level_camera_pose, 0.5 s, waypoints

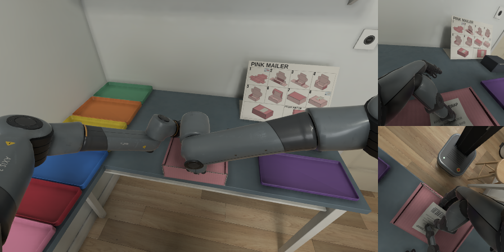R 47 504 409, 14 64 75, -11 77 -63, 24, tips 17 26 123, 25 67 124, 6 67 124, -14 68 121. L 64 531 533, 70 70 -15, -18 -3 -98, 96, tips 17 12 121, 29 -105 124, 6 -105 125, -18 -105 121. Base. Head 9 41. Camera 1396, 0 66 75, 100 0 0
R512626352514564575489577437024t500500500i500500500m500500500r500500500 L516633383570570485482497402096t500500500i500500500m500500500r500500500 B500500500 E500500

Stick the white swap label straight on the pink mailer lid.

R511626350514564575489577437024i500501500m500501500 L516635384570571488482501402085t488491500
